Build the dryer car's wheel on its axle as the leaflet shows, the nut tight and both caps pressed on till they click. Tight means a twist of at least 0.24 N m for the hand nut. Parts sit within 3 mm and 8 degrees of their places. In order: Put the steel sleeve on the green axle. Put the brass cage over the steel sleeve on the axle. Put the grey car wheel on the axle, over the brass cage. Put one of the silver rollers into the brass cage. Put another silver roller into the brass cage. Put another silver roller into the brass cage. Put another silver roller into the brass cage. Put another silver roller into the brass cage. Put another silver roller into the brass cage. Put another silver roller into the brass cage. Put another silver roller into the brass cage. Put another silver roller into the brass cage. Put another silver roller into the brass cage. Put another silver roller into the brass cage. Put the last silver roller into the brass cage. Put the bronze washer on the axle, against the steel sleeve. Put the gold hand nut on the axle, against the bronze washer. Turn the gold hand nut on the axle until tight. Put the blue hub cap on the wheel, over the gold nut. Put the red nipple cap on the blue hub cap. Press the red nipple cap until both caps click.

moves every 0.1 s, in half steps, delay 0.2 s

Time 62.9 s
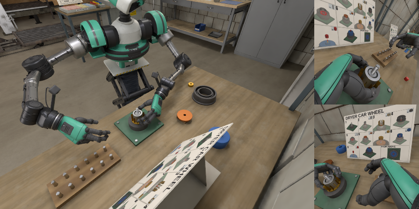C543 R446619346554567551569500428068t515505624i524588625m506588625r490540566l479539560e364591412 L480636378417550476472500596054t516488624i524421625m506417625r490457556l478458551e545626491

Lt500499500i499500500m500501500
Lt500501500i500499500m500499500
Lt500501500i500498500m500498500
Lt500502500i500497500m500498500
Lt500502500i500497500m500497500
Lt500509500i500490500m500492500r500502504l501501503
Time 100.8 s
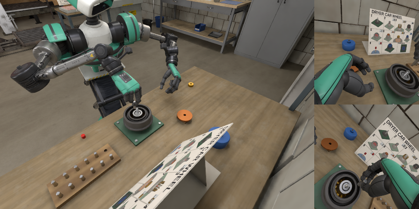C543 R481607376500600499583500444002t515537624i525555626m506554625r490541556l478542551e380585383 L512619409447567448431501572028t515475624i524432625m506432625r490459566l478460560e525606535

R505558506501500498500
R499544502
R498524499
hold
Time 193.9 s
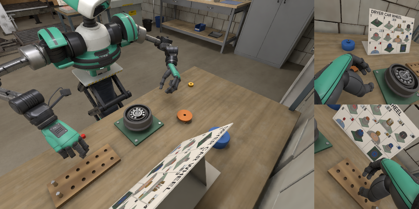C543 R426624320501600501586500448028t515525624i524568625m506568625r490540566l479539560e333581375 L511619409446567449431500572028t515475624i524432625m506432625r490459566l478460560e516611534

R427548431
R454564458
R480566483
R495552494
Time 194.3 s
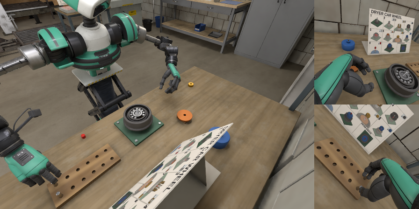C543 R411633305501600501586500448028t515525624i524568625m506568625r490540566l479539560e331582376 L511619409446567449431500572028t515475624i524432625m506432625r490459566l478460560e516611534

R502528501
hold
hold
hold
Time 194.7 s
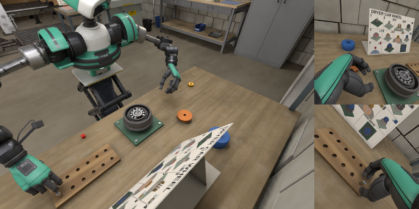C543 R410640304500600500586500448028t515525624i524568625m506568625r490540566l479539560e332583376 L511619409446567449431500572028t515475624i524432625m506432625r490459566l478460560e516611534

R500500500
R499502502t500504500i499496500m500496500
R499504504
R497504503t500504500i500496500m500496500
Rt500504500i500496500m500495500
Ri500496500
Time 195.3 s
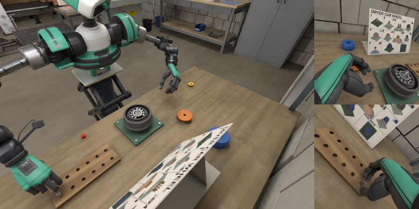C543 R410641305500600500586500448021t515529624i523564625m506565625r490540566l479539560e331583376 L511619409446567449431500572028t515475624i524432625m506432625r490459566l478460560e516611534

Rt500503500i500496500m500495500
Rt500504500i500496500m500495500
Ri500496500m500495500
Rt500504500i500496500m500495500
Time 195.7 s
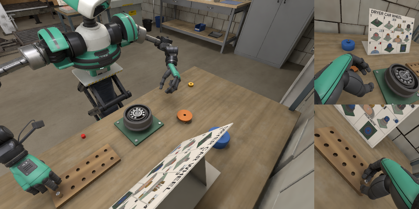C543 R410641305500600500586500448013t515532624i524560625m506560625r490540566l479539560e331583376 L511619409446567449431500572028t515475624i524432625m506432625r490459566l478460560e516611534

Rt500504500i500496500m500495500
R502490501t500499500i500496500m500500499
R502474501i500495500m500501500
R505452504t500506498i499499499m500497498
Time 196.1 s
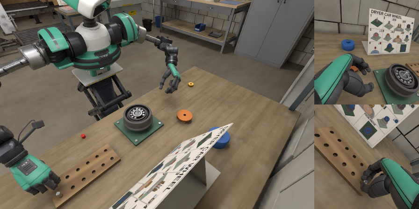C543 R410641305500600500585500448006t515535625i524556626m506555626r490540566l479539560e331583376 L511619409446567449431500572028t515475624i524432625m506432625r490459566l478460560e516611534

R508432509t501513496i499498498m500494498r500500497l500500498
R529430528500494500500t501510498i499500499m500495499l501500497
R558444556500484500500i499498499
R582462580500478500500t500509498i499496499m499494498r500500497l501501497
